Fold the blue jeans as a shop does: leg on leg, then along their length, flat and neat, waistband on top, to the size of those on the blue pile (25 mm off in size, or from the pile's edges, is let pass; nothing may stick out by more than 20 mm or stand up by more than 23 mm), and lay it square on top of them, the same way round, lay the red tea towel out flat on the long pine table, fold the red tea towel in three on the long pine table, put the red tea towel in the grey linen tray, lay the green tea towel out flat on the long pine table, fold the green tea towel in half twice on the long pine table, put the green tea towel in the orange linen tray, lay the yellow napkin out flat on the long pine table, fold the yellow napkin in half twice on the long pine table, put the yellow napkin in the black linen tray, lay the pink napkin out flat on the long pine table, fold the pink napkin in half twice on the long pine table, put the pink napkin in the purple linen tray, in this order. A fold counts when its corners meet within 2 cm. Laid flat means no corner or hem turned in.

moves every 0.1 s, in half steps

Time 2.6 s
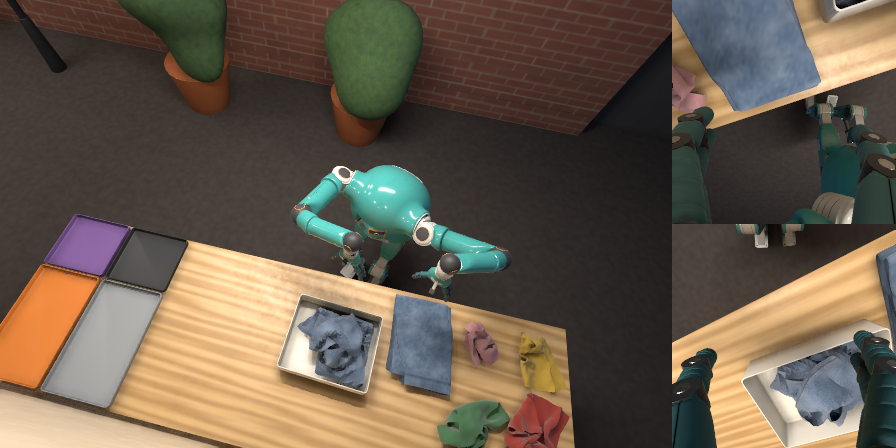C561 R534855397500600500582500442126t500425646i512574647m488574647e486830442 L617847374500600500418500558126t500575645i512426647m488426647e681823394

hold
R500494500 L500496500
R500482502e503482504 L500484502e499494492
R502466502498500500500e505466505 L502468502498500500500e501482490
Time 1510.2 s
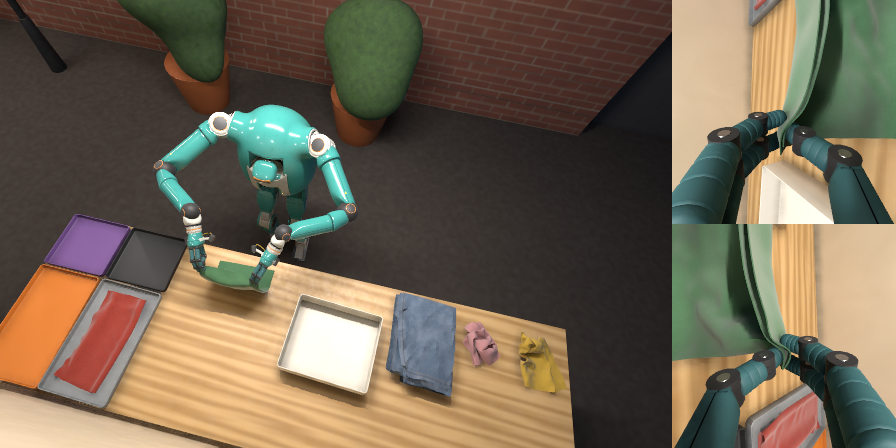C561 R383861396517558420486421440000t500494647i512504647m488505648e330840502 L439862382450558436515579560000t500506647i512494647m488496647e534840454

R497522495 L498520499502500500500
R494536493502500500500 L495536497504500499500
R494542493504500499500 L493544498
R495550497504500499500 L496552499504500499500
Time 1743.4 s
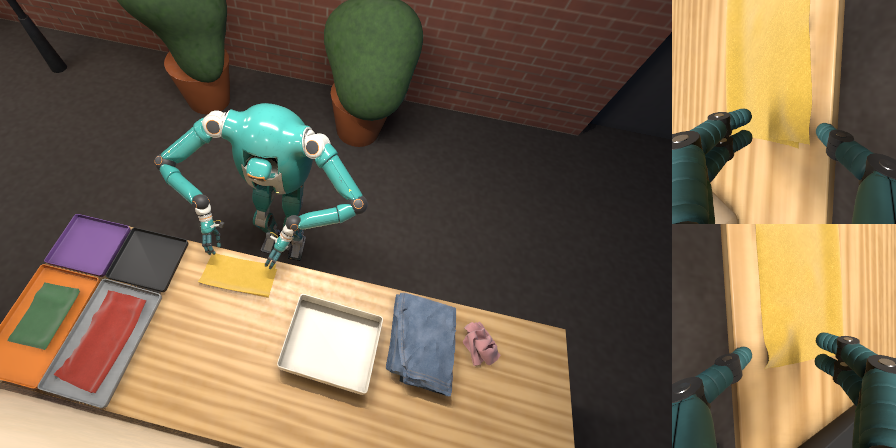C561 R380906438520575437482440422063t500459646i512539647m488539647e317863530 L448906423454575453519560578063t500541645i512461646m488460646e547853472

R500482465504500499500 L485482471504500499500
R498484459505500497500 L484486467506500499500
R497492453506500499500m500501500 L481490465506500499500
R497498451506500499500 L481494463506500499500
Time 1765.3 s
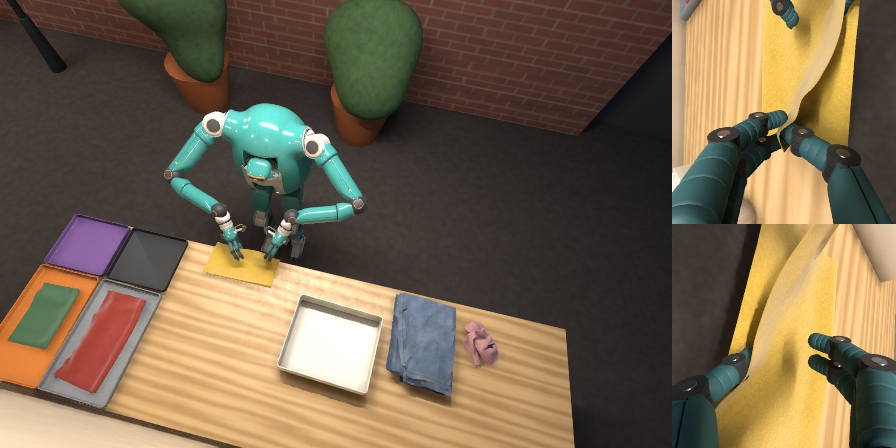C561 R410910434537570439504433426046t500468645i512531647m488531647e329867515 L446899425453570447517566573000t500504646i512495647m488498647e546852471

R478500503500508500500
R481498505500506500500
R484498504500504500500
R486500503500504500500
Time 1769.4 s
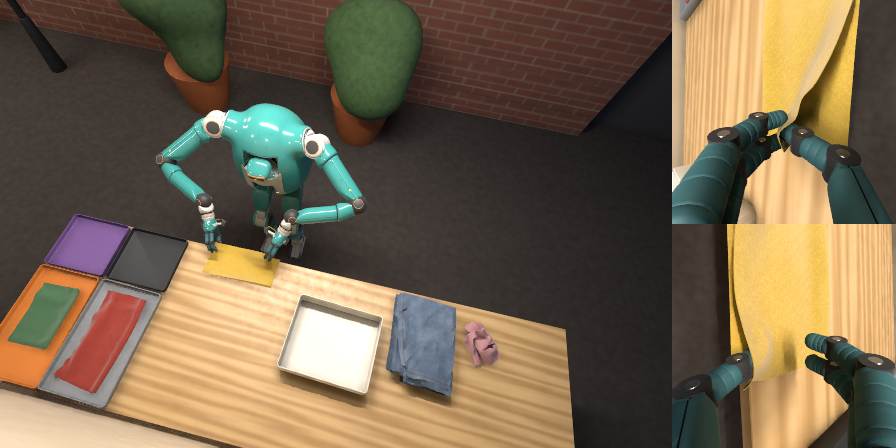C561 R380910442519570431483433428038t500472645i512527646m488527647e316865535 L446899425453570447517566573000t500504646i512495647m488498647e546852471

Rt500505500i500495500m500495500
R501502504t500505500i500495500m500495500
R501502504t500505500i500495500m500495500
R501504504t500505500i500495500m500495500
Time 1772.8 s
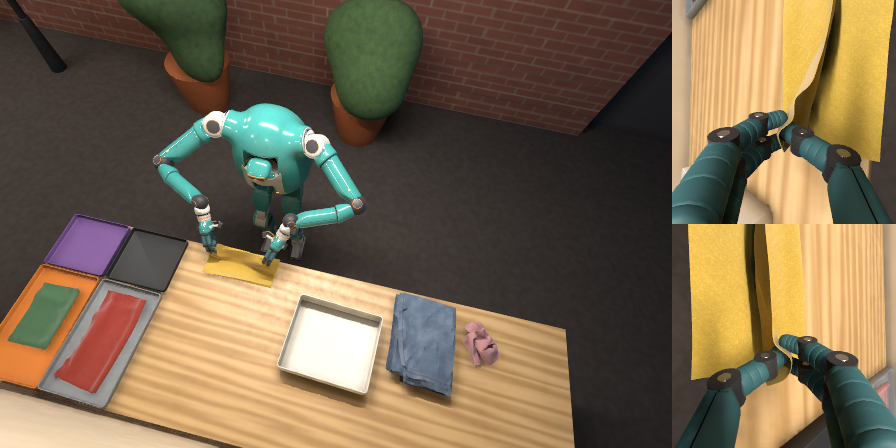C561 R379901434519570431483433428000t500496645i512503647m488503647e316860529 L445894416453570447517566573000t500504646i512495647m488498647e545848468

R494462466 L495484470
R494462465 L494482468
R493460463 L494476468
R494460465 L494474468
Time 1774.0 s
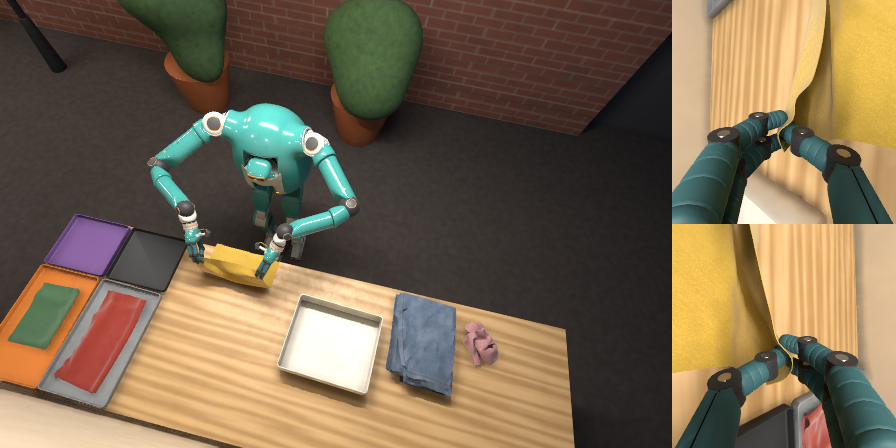C561 R374878410520570431483433427000t500497645i512503647m488503647e319846511 L441877394453570447517566573000t500504646i512495647m488498647e536838459

R489486455 L489486462
R489488453e520498473 L490490457
R491490453 L491492455
R488488451498502500500 L491494453
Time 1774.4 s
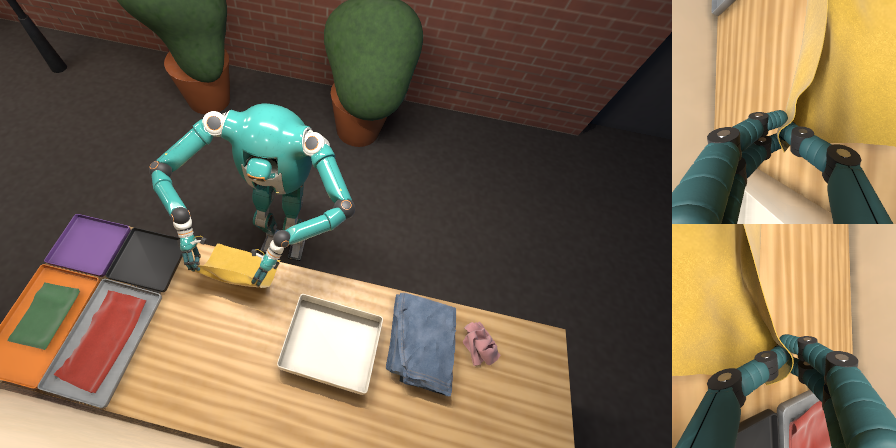C561 R372876400520570431483433427000t500497645i512503647m488504647e323844505 L439876385453571447517566573000t500504646i512495647m488498647e531837456

R489490453 L488492451
R488494458 L487494456
R489498464 L491496463
R493498471 L493496473
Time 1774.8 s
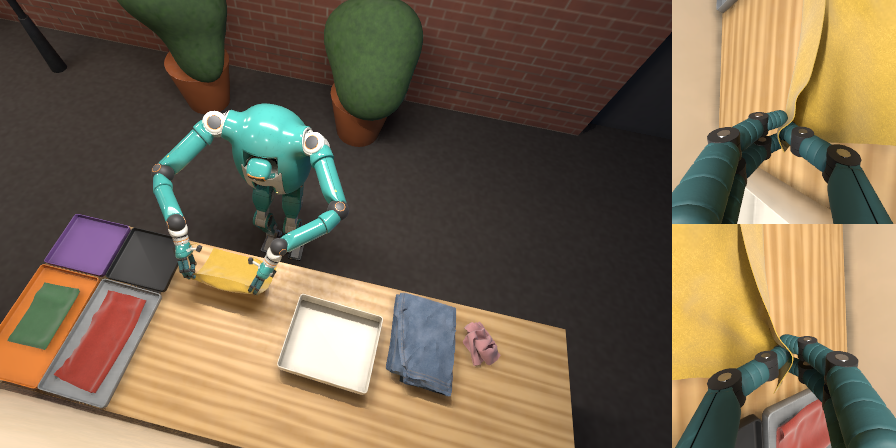C561 R370874391519570431483433428000t500497645i512503647m488504647e328843500 L437874376453570447517566573000t500504646i512495647m488498647e524836453

R499496480 L496498482
L498500492
R500500498
hold
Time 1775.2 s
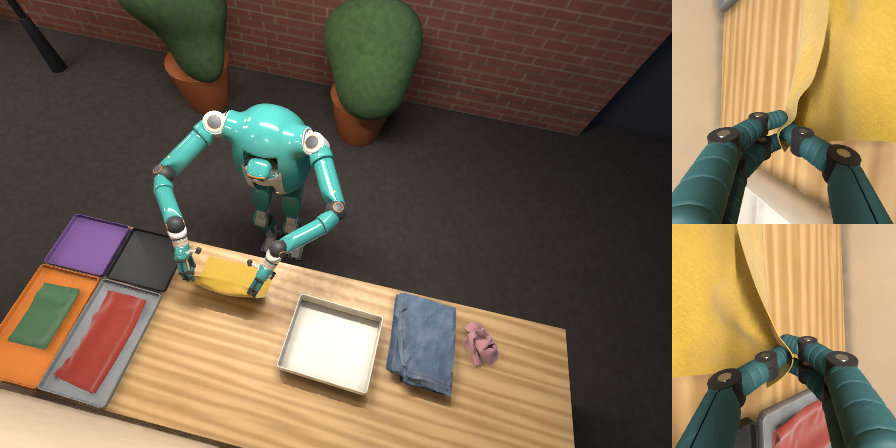C561 R370874389519569431483433428000t500497645i512503647m488504647e329842498 L436874374453570447517566573000t500504646i512495647m488498647e522836453

hold
hold
hold
hold
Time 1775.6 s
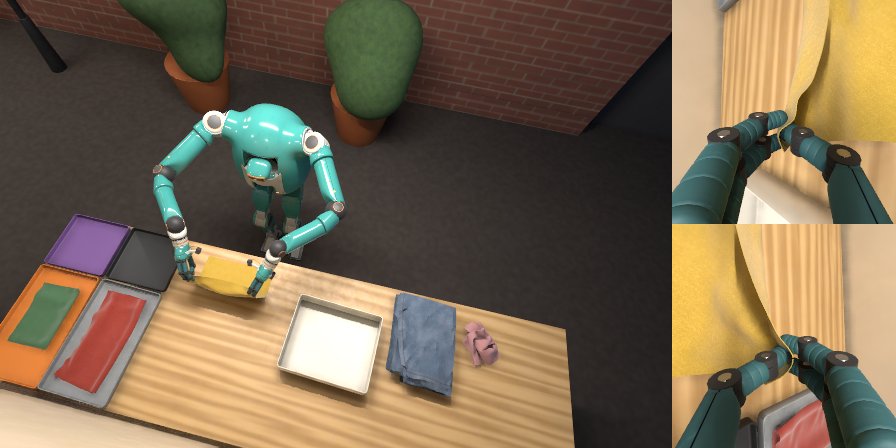C561 R370874389519569431483433428000t500497645i512503647m488504647e329842498 L436874374453570447517566573000t500504646i512495647m488498647e522836453

hold
hold
hold
hold
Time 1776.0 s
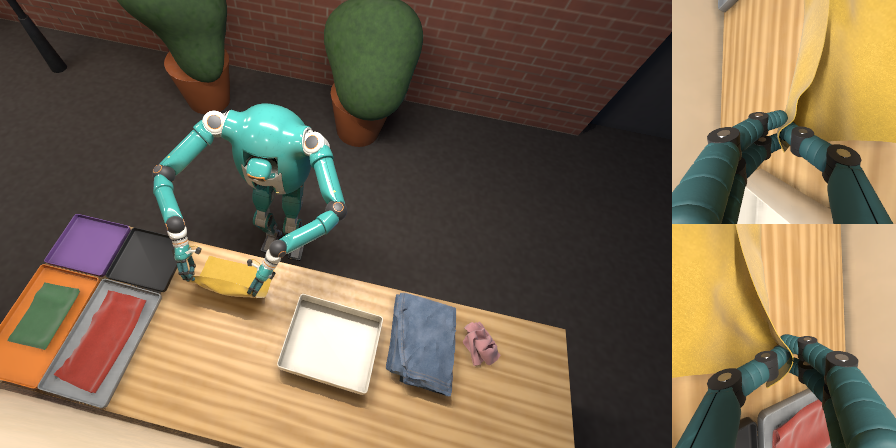C561 R370874389519569431483433428000t500497645i512503647m488504647e329842498 L436874374453570447517566573000t500504646i512495647m488498647e522836453

hold
hold
hold
hold
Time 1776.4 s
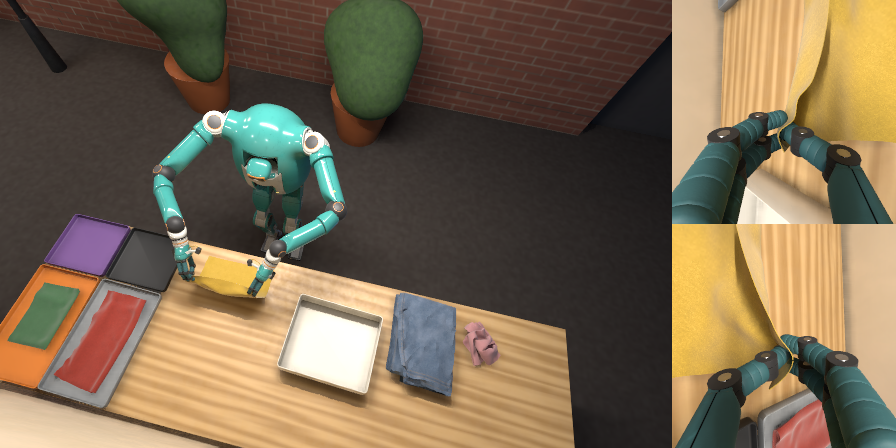C561 R370874389519569431483433428000t500497645i512503647m488504647e329842498 L436874374453570447517566573000t500504646i512495647m488498647e522836453

hold
hold
hold
hold
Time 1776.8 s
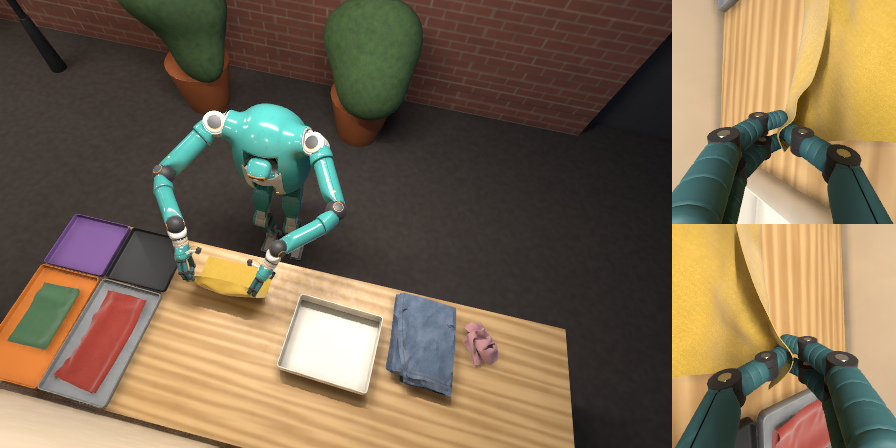C561 R370874389519569431483433428000t500497645i512503647m488504647e329842498 L436874374453570447517566573000t500504646i512495647m488498647e522836453

hold
hold
hold
hold
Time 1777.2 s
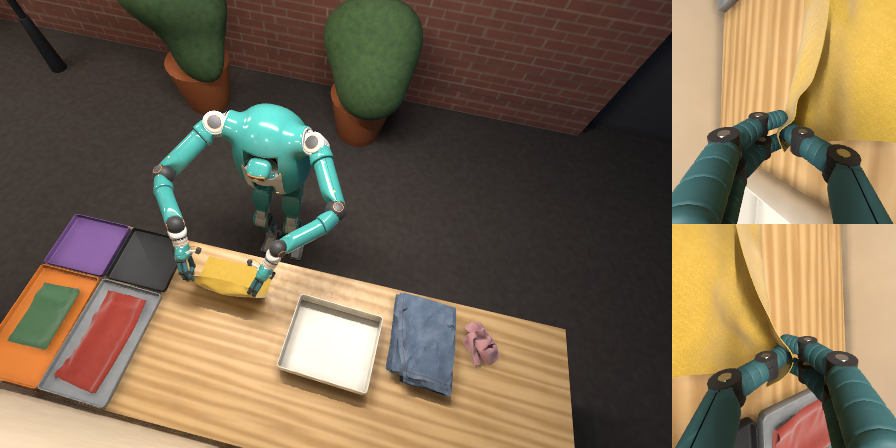C561 R370874389519569431483433428000t500497645i512503647m488504647e329842498 L436874374453570447517566573000t500504646i512495647m488498647e522836453

hold
hold
hold
hold
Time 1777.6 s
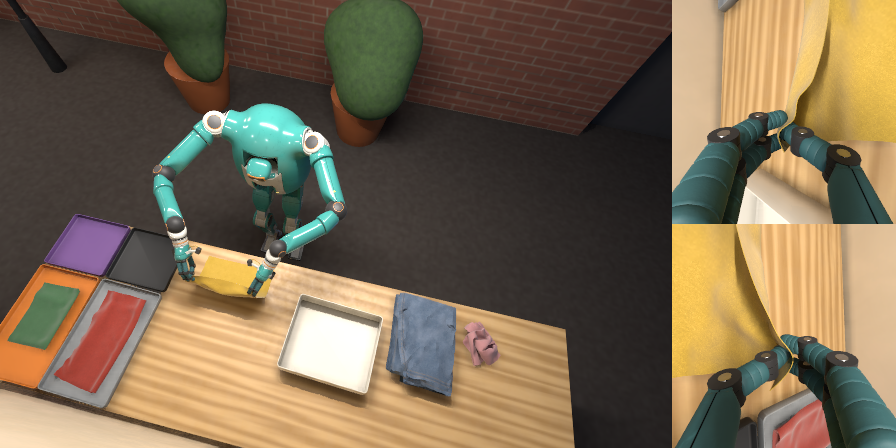C561 R370874389519569431483433428000t500497645i512503647m488504647e329842498 L436874374453570447517566573000t500504646i512495647m488498647e522836453

hold
hold
hold
hold
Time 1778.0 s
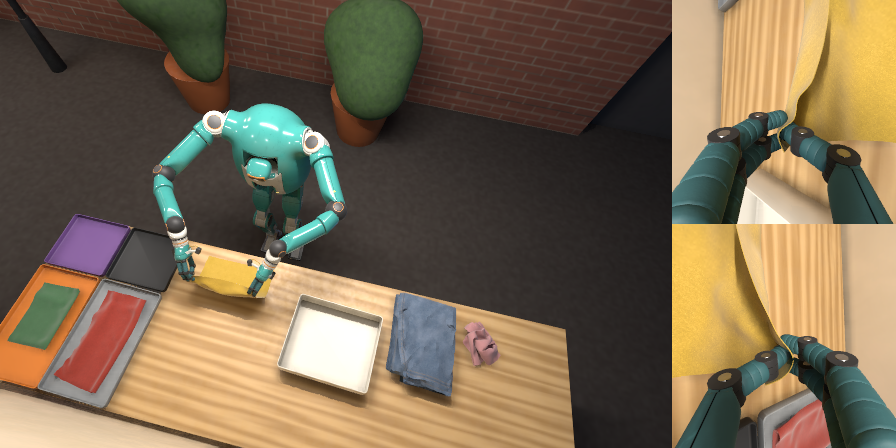C561 R370874389519569431483433428000t500497645i512503647m488504647e329842498 L436874374453570447517566573000t500504646i512495647m488498647e522836453

hold
hold
hold
hold
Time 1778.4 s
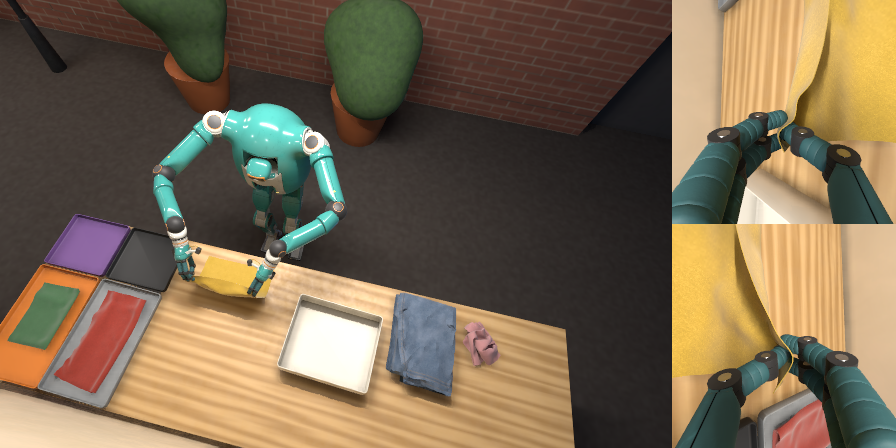C561 R370874389519569431483433428000t500497645i512503647m488504647e329842498 L436874374453570447517566573000t500504646i512495647m488498647e522836453

hold
hold
hold
hold
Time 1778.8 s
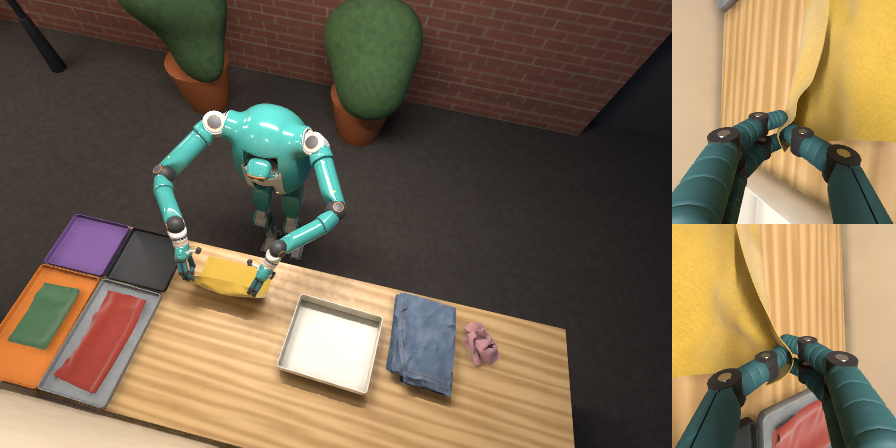C561 R370874389519569431483433428000t500497645i512503647m488504647e329842498 L436874374453570447517566573000t500504646i512495647m488498647e522836453

hold
hold
hold
hold
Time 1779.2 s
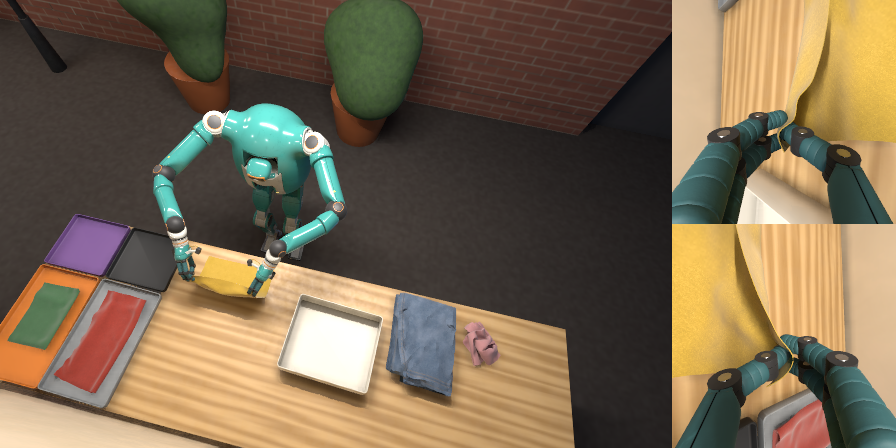C561 R370874389519569431483433428000t500497645i512503647m488504647e329842498 L436874374453570447517566573000t500504646i512495647m488498647e522836453

hold
hold
hold
hold
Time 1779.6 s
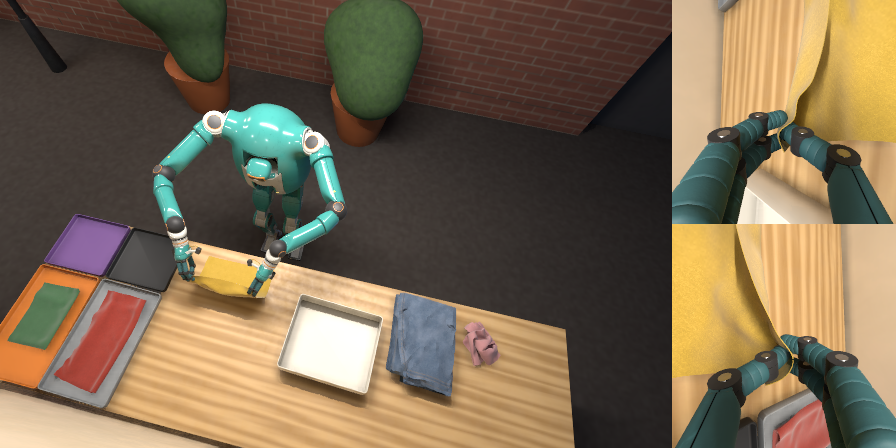C561 R370874389519569431483433428000t500497645i512503647m488504647e329842498 L436874374453570447517566573000t500504646i512495647m488498647e522836453

hold
hold
hold
hold
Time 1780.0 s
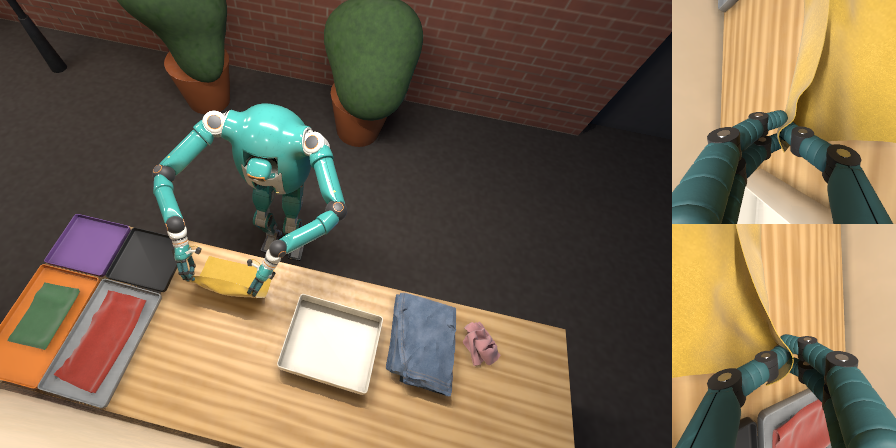C561 R370874389519569431483433428000t500497645i512503647m488504647e329842498 L436874374453570447517566573000t500504646i512495647m488498647e522836453

hold
hold
hold
hold
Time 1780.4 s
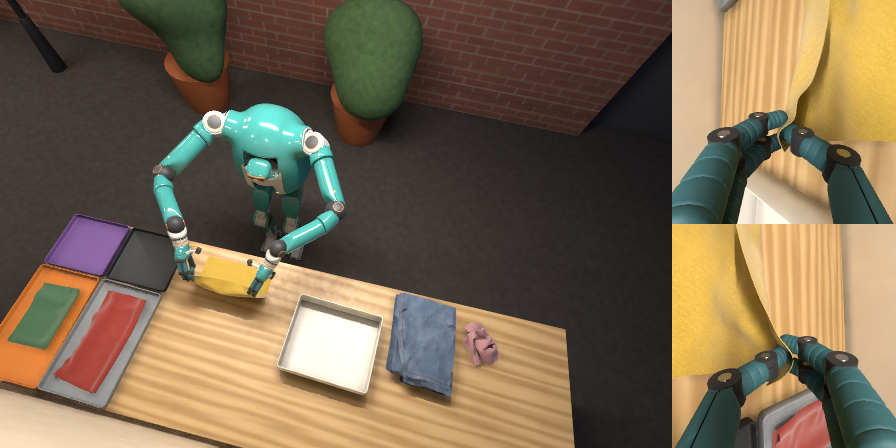C561 R370874389519569431483433428000t500497645i512503647m488504647e329842498 L436874374453570447517566573000t500504646i512495647m488498647e522836453

hold
hold
hold
hold
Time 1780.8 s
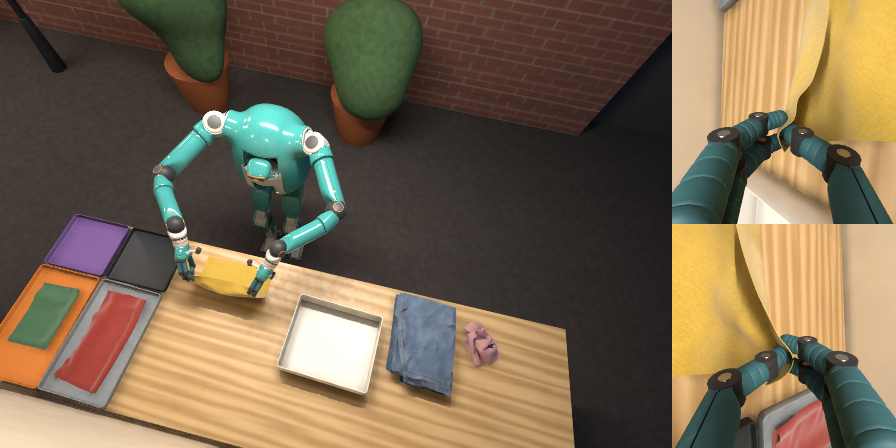C561 R370874389519569431483433428000t500497645i512503647m488504647e329842498 L436874374453570447517566573000t500504646i512495647m488498647e522836453

hold
hold
hold
R499502504 L501502504
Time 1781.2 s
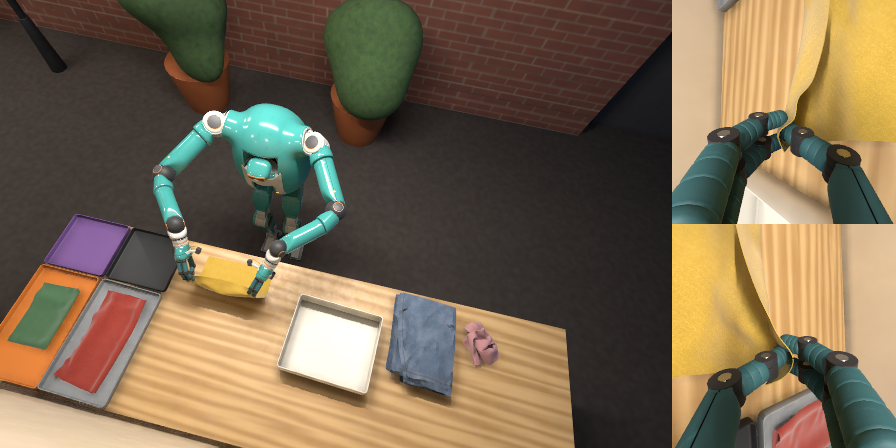C561 R370874389519569431483433428000t500497645i512503647m488504647e329842498 L436874374453570447517566573000t500504646i512495647m488498647e522836453

R500504510 L500504510
R500508516502500500500 L500506516
R499510523 L501510522
R497514532 L501514529502500500500
